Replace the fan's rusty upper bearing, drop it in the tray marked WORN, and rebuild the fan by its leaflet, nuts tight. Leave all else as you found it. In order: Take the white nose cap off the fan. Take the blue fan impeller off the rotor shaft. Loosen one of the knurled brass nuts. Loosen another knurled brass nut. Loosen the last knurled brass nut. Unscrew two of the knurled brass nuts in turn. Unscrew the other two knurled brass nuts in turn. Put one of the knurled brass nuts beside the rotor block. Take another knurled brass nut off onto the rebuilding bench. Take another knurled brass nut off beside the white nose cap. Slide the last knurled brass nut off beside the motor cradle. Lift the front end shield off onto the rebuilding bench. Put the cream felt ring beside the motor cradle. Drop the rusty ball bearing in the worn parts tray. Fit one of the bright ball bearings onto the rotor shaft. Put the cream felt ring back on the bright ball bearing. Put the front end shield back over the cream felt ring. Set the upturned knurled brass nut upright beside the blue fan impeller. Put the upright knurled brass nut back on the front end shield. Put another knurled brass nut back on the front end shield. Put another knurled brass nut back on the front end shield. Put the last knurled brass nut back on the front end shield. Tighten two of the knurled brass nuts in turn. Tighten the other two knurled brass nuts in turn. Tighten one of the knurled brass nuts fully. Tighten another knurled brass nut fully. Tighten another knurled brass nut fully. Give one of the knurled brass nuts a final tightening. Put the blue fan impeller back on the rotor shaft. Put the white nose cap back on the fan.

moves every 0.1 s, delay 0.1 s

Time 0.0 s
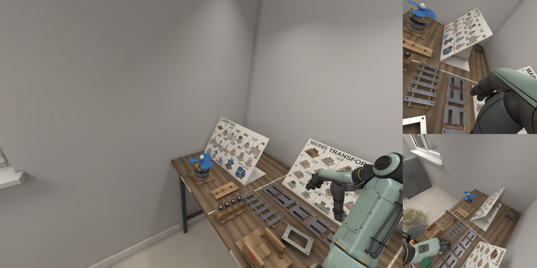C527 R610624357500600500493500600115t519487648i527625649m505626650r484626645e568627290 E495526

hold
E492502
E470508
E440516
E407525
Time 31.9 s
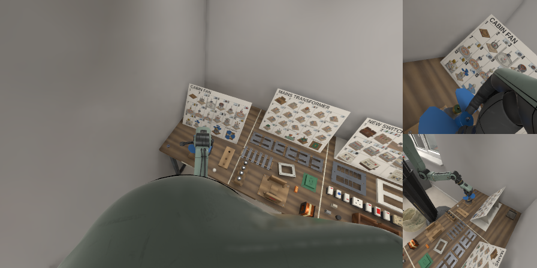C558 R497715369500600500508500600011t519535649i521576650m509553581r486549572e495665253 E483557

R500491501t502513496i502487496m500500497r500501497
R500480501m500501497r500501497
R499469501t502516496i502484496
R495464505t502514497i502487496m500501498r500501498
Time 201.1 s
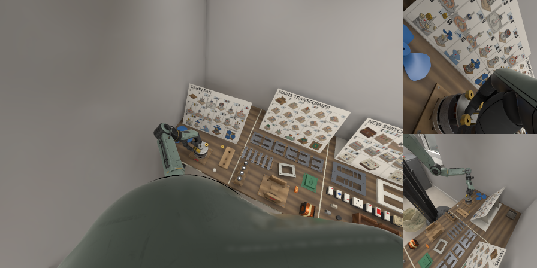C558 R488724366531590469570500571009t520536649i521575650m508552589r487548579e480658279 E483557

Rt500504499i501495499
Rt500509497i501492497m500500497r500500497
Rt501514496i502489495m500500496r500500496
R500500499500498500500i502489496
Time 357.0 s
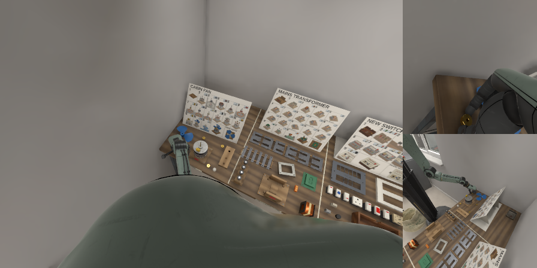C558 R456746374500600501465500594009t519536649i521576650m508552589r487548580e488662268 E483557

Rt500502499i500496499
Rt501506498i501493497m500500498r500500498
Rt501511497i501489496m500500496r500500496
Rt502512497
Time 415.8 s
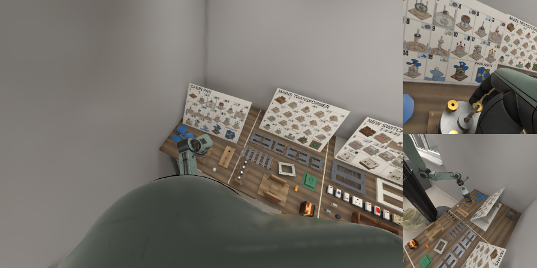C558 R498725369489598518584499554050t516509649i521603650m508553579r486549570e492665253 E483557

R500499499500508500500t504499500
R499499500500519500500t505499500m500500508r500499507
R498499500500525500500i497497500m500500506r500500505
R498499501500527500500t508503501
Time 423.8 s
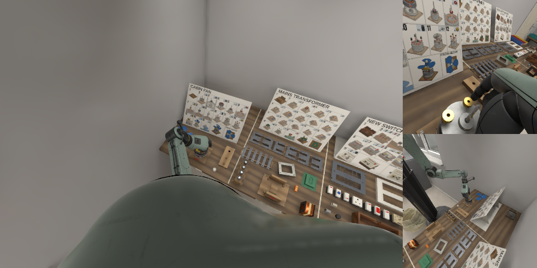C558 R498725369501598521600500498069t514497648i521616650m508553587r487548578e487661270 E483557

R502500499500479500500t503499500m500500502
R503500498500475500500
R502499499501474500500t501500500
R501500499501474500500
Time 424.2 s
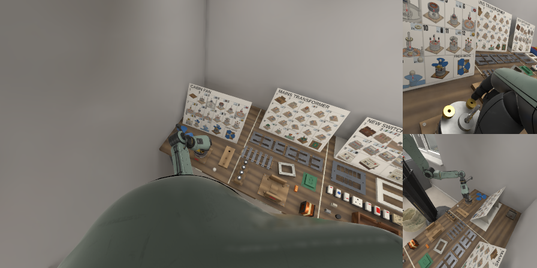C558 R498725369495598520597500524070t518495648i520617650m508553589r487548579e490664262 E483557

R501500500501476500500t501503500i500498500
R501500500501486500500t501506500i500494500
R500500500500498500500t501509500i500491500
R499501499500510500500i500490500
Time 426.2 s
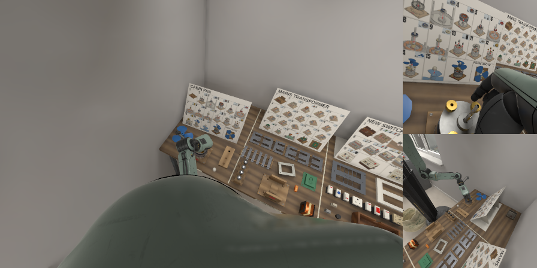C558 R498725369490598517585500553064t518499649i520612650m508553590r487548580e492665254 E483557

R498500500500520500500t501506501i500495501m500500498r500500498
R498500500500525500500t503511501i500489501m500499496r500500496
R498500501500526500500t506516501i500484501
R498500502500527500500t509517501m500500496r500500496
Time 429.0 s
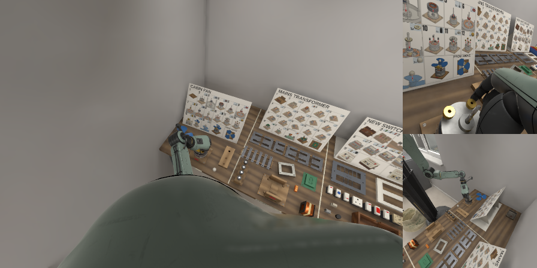C558 R498725369496598520597500524066t514498648i520613651m508552588r487548577e489664262 E483557

R501500500501475500500t506503501i499500500m500500502r500500502
R501500500501485500500t506508501i499494500
R500500500501497500500t506512501i500490500r500500502
R499500500500510500500t502504500i500491499
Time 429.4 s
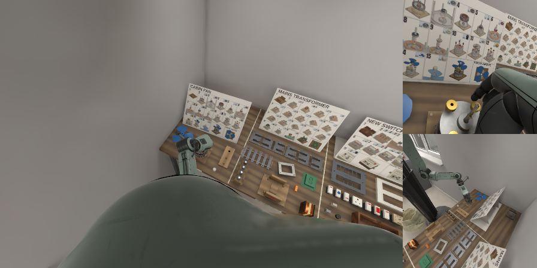C558 R498725369490598518585499553064t518500649i519613651m508552589r487548579e492665254 E483557

R499500500500520500500t501500500i500502500
R498500501500525500500t502503500i499499500r500500499
R498500501500526500500t506511501i500493501m500500497r500500497
R498499502500527500500t507517501i501485501m500500496r500500496
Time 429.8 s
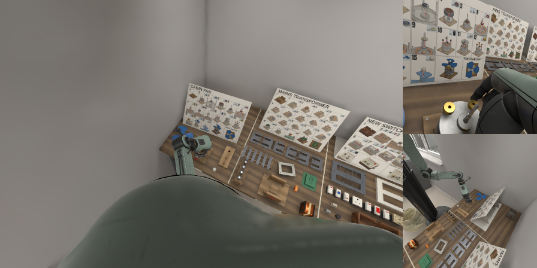C558 R498725369494598520595500532062t515501648i519612650m508552589r487548580e490664259 E483557

R499499503500525500500t505514501i500489501m500500497r500500498
R500500503500515500500t501505500i500498500m500500501r500500501
R501500502499504500500t496498500i500504500m500500503r500500503
R502499500499490500500t496495500i501505500m500500503
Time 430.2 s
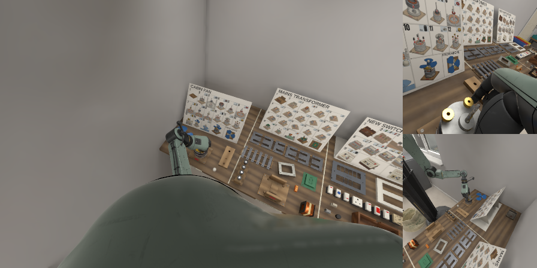C558 R498725369500598522600500500057t519504649i519608650m508552586r487548577e487662269 E483557

R502499499500480500500t497496500
R502500497500475500500t498498500i500503500
R502500498500474500500t498498500i500504500
R502500500500474500500t498497500i500504500
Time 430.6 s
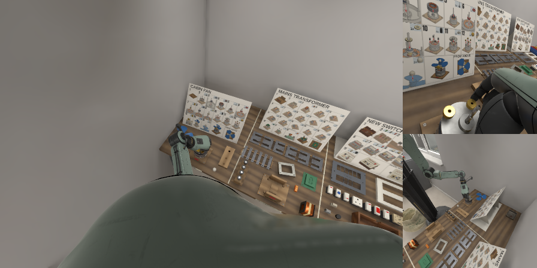C558 R498725369495598520597500524066t516497648i520613650m508552589r487548579e490664262 E483557

R501500500501476500500t499496500i500502500
R501500500501485500500t502498500
Rt504500500
R499500500501499500500t504502500
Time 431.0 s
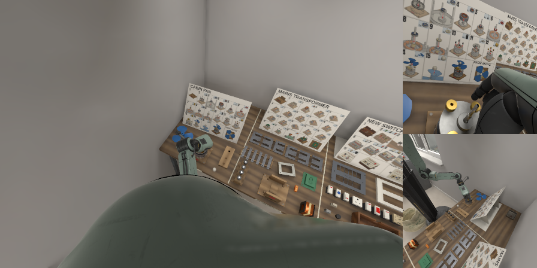C558 R498725369489598517585500553072t515494648i520617650m508552589r487548579e492665254 E483557

R499500500
Rt502502500r500500501
R499500500500501500500t501505500i500496499
R499500500500504500500t501508500i500493499
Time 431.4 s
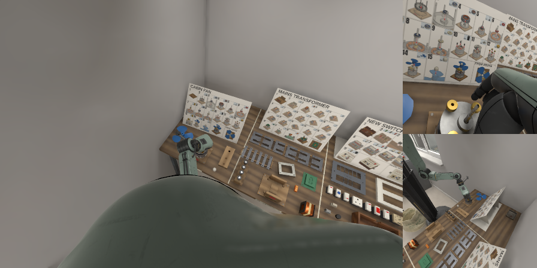C558 R498725369489598518584499554070t519496648i520617650m508552589r487548579e492665253 E483557

R498500500500513500500i500490499
R498500500500521500500t500506500i500495500
R498500501500525500500t501503501
R499500501499526500500t504508501i499492501m500500499r500500499
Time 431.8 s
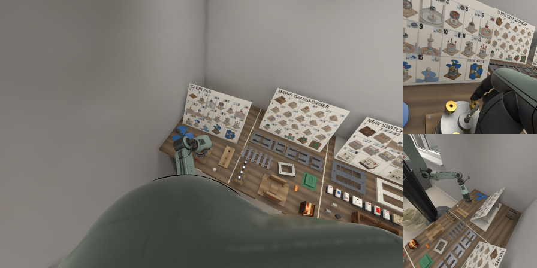C558 R498725369493598520592499538061t517502648i520611649m508552589r486548580e491665258 E483557

R499500501499526500500t506514501i499486501m500500496r500500496
R499500501499525500500t505513501i500487501m500500497r500500497
R499499501500515500500t500504500i500498500m500500501r500500501
R500499502500503500500t497496500i501505500
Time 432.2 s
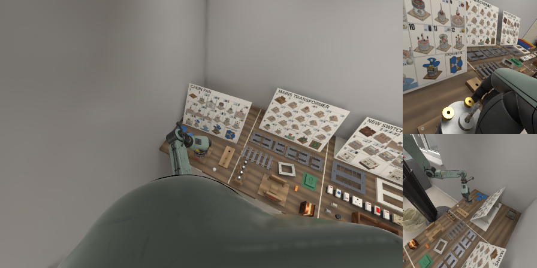C558 R497725369500598521600500501058t519503648i519608650m508552586r487548577e487662269 E483557

R501500500499490500500i501506499
R501500499499480500500t497494500i501505500
R501500499500475500500i501503500
R502499499501474500500t499496499i500504500
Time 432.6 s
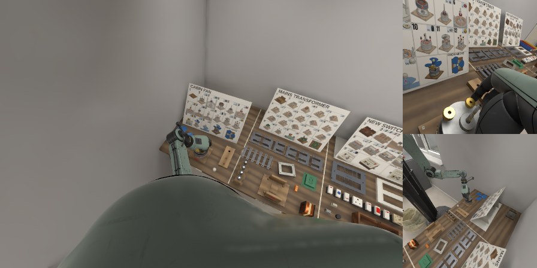C558 R497725369498598520599500513065t517499648i520613649m508552589r486548580e488663266 E483557

R502500499501474500500t501495500i500504500
R501500500501476500500t503502500i499495500m500500501
R501500500501486500500t503508501i499490501
R500500500500497500500t502512500i499487500
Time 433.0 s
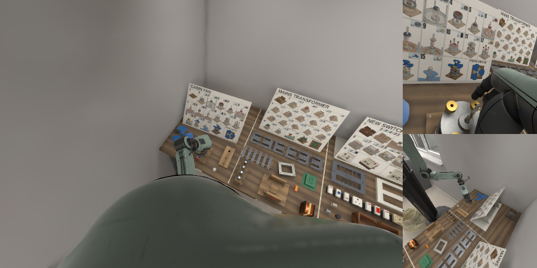C558 R498725369491598518587499549071t517495648i520617649m508552589r486548580e492665255 E483557

R499500500500510500500t501505500i500494500
R499500500500520500500t501505500i500501500
R498500500500525500500t503504501i500495501
R498500500500527500500t507510502i499489501m500500497r500500497
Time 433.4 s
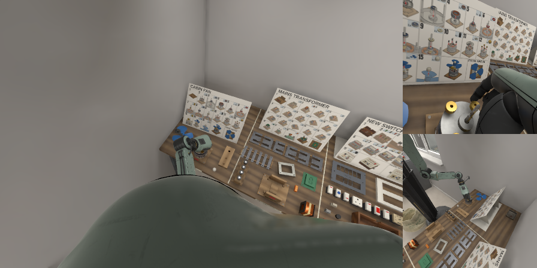C558 R498725369492598519592499539060t515502648i520610650m508552590r486548580e491665258 E483557

R498500501500527500500t508516502i499481501m500500496r500500496
R498500503500525500500t507514501i500485500m500500497r500500498
R499499504500515500500t502504500i501498500m500500501r500500501
R500499504499504500500t499498500i502507500m500500503r500500503
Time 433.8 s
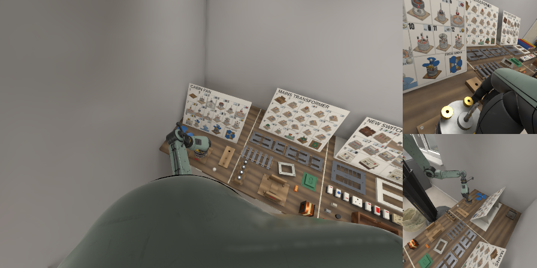C558 R497726369500598521600500502058t515502648i519606650m508552586r487548576e487662269 E483557

R501499501499491500500t496495499m500500503
R502499500500480500500i501506500
R502500499500475500500t499497500
R502500499501474500500t499497500i500504500
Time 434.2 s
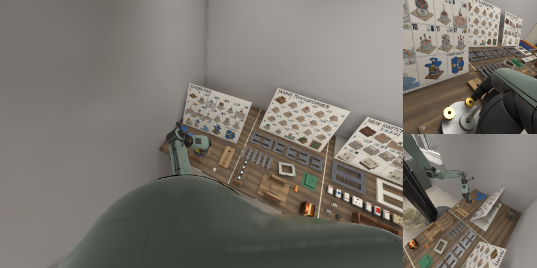C558 R497725369498598520599500512065t515499648i520613650m508552589r486548579e488663266 E483557

R502500499501474500500t501495500i500504500
R501500500501476500500t505503501i499497500
R501500500501485500500t505508501i499492500
R500500499500497500500t504513501i500489500
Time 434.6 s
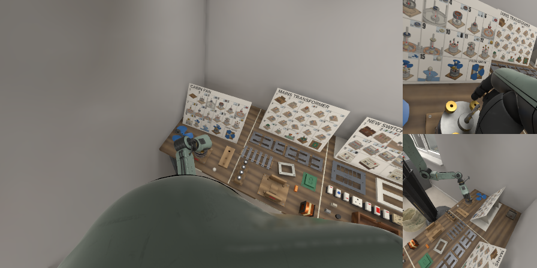C558 R498725369490598518587500548070t516495648i520616650m508552589r486548579e492665255 E483557

R499500500500510500500t502502500i500499500
R499501500500520500500t501505501i500495501m500500499r500500499
R498500501500525500500t503510501i500489501m500500496r500500496
R498500501500527500500t505516501i500484501
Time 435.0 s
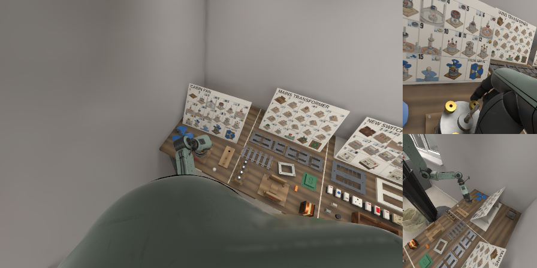C558 R498725369492598519592500539062t516501648i520611650m508552589r486548579e491665258 E483557

R498500502500527500500t507517501m500500496r500500496
R498499502500525500500t508512502i499488501
R499499503500516500500t505504501i500498500m500500501r500500501
R500501505500504500500t501496500i501507499m500500502r500500502
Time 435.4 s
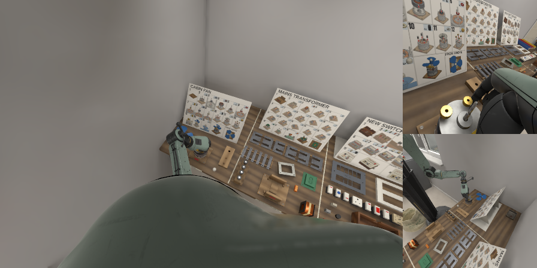C558 R497725369500598521600500502055t512504648i519604651m508552584r486549575e487662269 E483557

R502501503499491500500i501510499
R503499501500480500500t499495500
R502499499500475500500i501503501
R501500498500474500500t499497500i500503501
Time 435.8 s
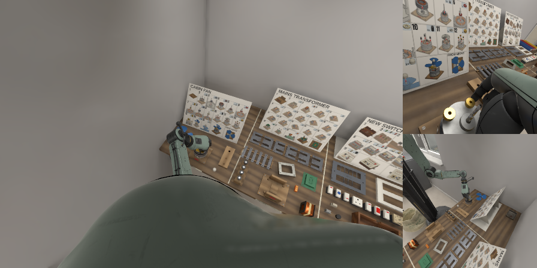C558 R498725369497598520599500513064t514499649i520613650m508552586r486549576e488663266 E483557

R501500500501474500500
R501500500501476500500t505499500i499499500m500500503r500500503
R501500500501486500500t506504500i499495499
R501500500501497500500t505508500i499492499r500500503
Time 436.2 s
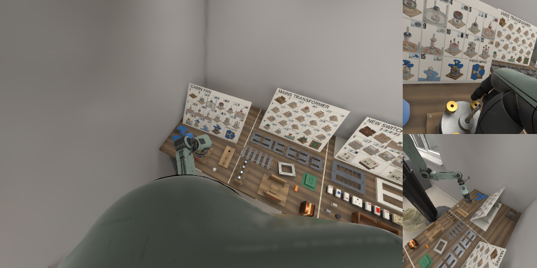C558 R498725369490598518587500549068t514497649i520615651m508552587r486548577e492665256 E483557

R500500500500510500500t502510500i500491499
R498501499500520500500t501503500i501499500
R498500500500525500500t502506501i500494501m500500498r500500498
R499500500500527500500t506512501i499488501m500500496r500500496
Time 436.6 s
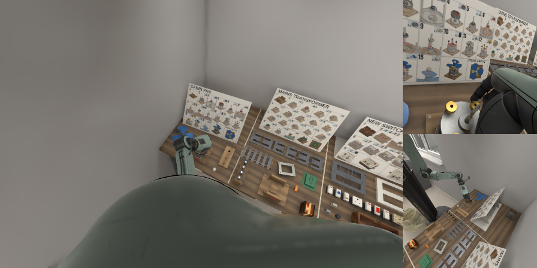C558 R498725369492598520592500539060t516502648i521610650m508552589r486548580e491665258 E483557

R498500501500527500500t508516501i499483501
R498500501499525500500t506513501i499487501
R499499503499515500500t503504501i501498501m500500501r500500501
R500500504499503500500t497497500i502506500m500500503r500500503
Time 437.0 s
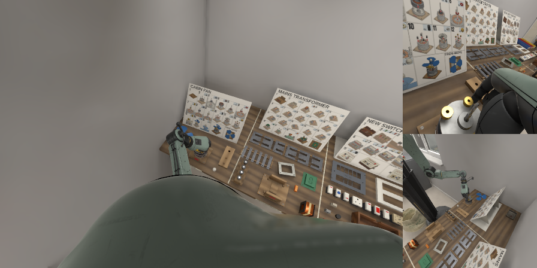C558 R497725369500598521600500501058t517503648i519606650m508552585r486549576e487662269 E483557

R501500502500490500500
R502499500500480500500t496495499i501505499
R502499498500475500500t499497499
R501500498500474500500t499496500i500504500
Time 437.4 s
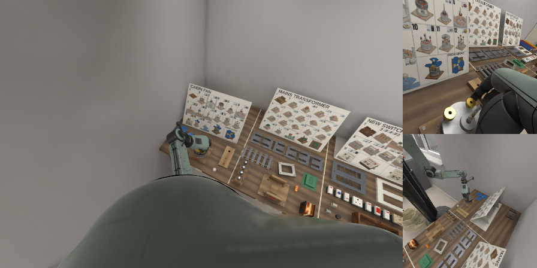C558 R498725369498598520599500512065t515499648i521613650m508552588r486548579e488663266 E483557

R501500499501474500500t499496500i500504500
R501500500501476500500t505504501i499496500m500500501r500500501
R501500500501485500500t505510501i499490500
R500500499501497500500t504512500i499488500m500500501
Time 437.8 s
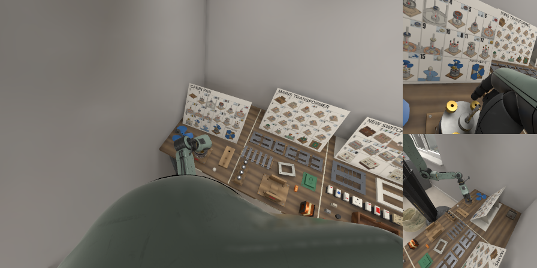C558 R498725369490598518587500548070t515495648i520616650m508552588r486548579e492665255 E483557

R500500500500510500500t502502500i500498500
R499501500500520500500t501505501i500494501m500500498r500500498
R498500500500525500500t503511501i500488501m500500496r500500496
R498500500500527500500t504517501i499484501
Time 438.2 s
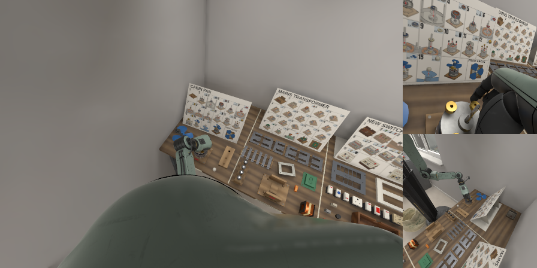C558 R498725369492598520592500539061t517501648i521610650m508552589r486549580e491665258 E483557

R498500501500527500500t509517501m500500496r500500496
R498500502499525500500t509512502i499487501r500500498
R499499502499516500500t503504501i501497500m500500501r500500501
R500500504t498498500i502506500
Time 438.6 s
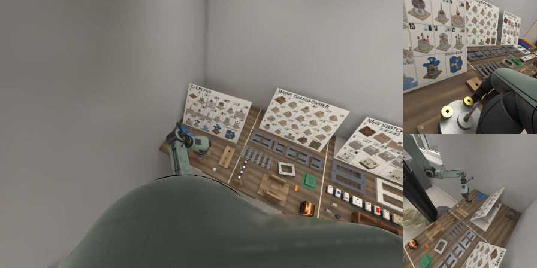C558 R497725369500598521600500502057t514503648i519605651m508552584r486549575e487662269 E483557

Rt495496499i502507499
Rt497496499i502506500
hold
Rt502496500i500504500m500500501r500500501
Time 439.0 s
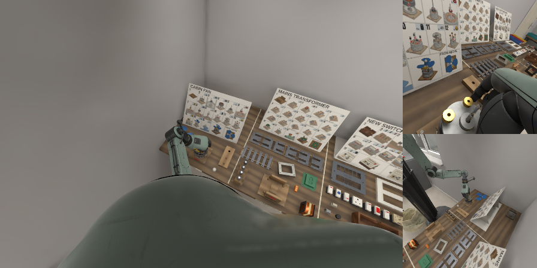C558 R497725369501598521600500497063t512500648i521612650m508552586r486549577e486661271 E483557

Rt505496501i499504500m500500502r500500502
Rt505497501i498503500m500500503r500500502
R501493500t505499501r500500502
R501480500t503500500
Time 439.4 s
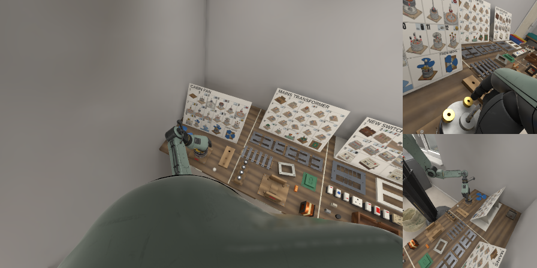C558 R497725369501598521600500497070t516496649i521617650m508552588r486549578e487661271 E483557

R500476500500494500500r500500501
R501485500500483500500
R502494500500473500500t501500500
R502498500500469500500
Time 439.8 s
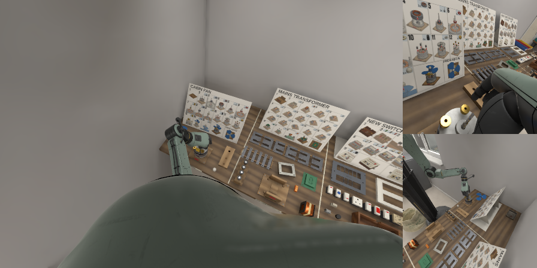C558 R498718369498598520600500509070t519496649i520617650m508552589r486549579e488662267 E483557

R501500500501468500500
R501501500501468500500
R501500500501469500500
R501500501501471500500
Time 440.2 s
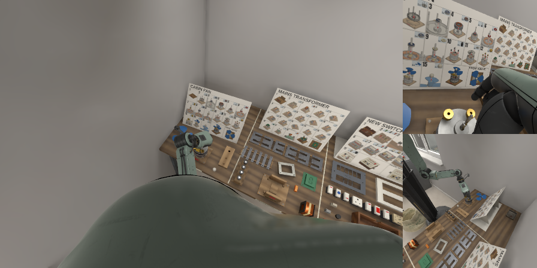C558 R498717370489598517584500554070t519496649i520617650m508552589r486549580e492665255 E483557

R501500501501473500500
R501500501501474501500
R500500501501474501500
R500500501500475500500
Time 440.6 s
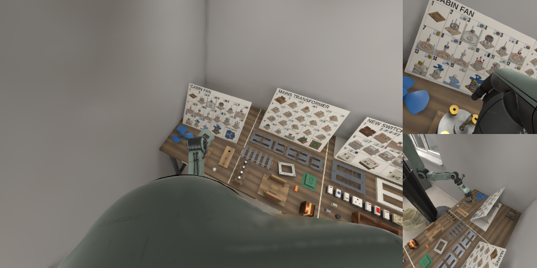C558 R498717370483598511555500584070t519496649i520617650m508552589r486549580e494666249 E483557

R501500501500475500500
R501500501500474501500
R501500501500474501500
R501500501500473501500
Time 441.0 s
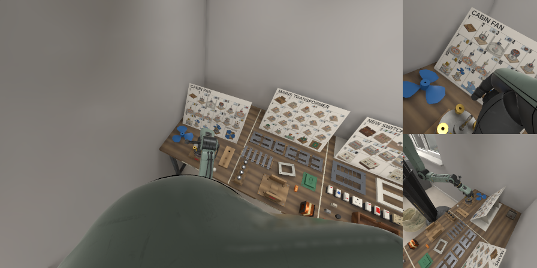C558 R498717370480598504518500598070t519496649i520617650m508552589r486549580e496665252 E483557

R500500501500471500500
R500500501500470500500
R500500502500470501500
R500500502500470501500
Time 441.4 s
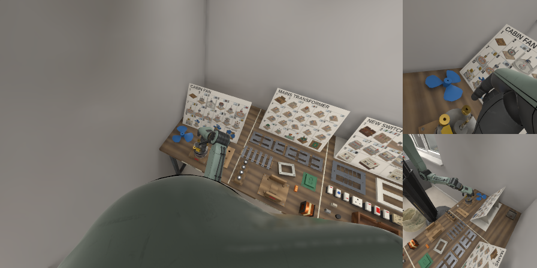C558 R498717370480598495475499597070t519496649i520617650m508552589r486549580e499664261 E483557

R500503501499479500500
R501507500499490500500
R500507499
hold
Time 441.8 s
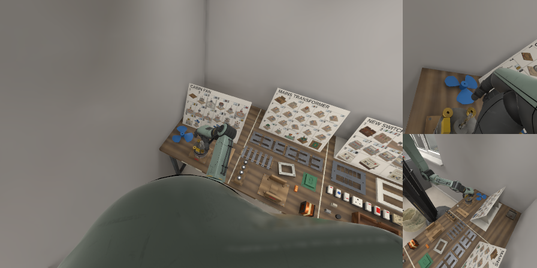C558 R498719370482598489446499584070t519496649i520617650m508552589r486549580e503661271 E483557

hold
hold
R500504500
R499507500
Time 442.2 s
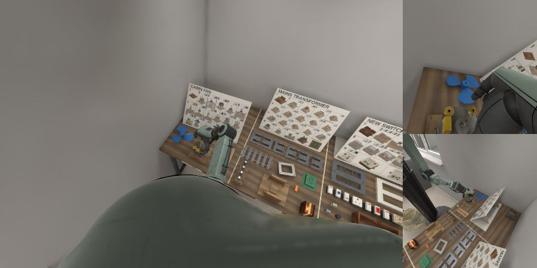C558 R498719370482598489446499584070t519496649i520617650m508552589r486549580e503661271 E483557

R499509500
R500509500
R500507500
R500505500t500501500i500499500
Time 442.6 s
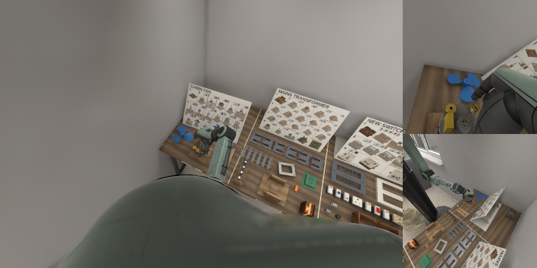C558 R498723370482598489446500584070t519496649i520617650m508552589r486549580e504661272 E483557

R500503500500501500500t500505500i500496500
R500501500500503500500t500508500i500492500
R500500499500511500500t500510500i500490500
R500500498500520500500t500501500i499500500
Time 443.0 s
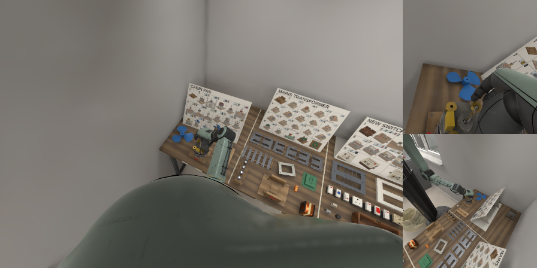C558 R498725370482598489448500585063t520500649i520612650m508552589r486549580e503661271 E483557

R500499498500524499500t501505501i500497501m500500499r500500499
R499499498500526499500t505511501i500490501m500500496r500500496
R498500499500527500500t506516501i501483501
R499500499501525500500t505512501i500488501m500500498r500500498
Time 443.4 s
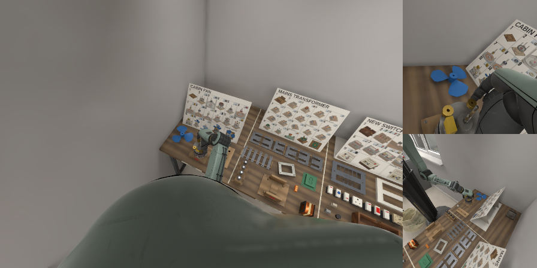C558 R498724370480598495478500598063t516501648i520612650m508552588r486549578e499664261 E483557

R499500500501515500500t500503500i500498500m500500502r500500502
R499500500500503500500t496497500i500504500m500500503r500500503
R500500501500490500500t495495500i500505500
R501500501500480500500t497495500i500505500
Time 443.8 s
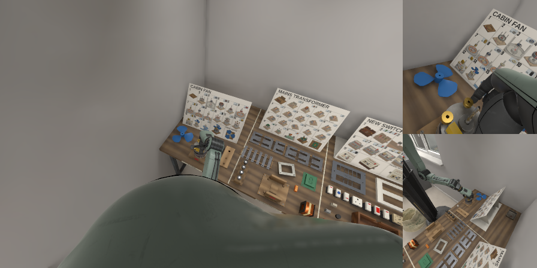C558 R498724370479598500501500600059t519503649i519610651m508552587r486548578e497665255 E483557

R501500502500475500500
R501500502500474500500t498498500i500502500
R501500502500474500500
R500499501500476500500t503498500m500500501r500500501
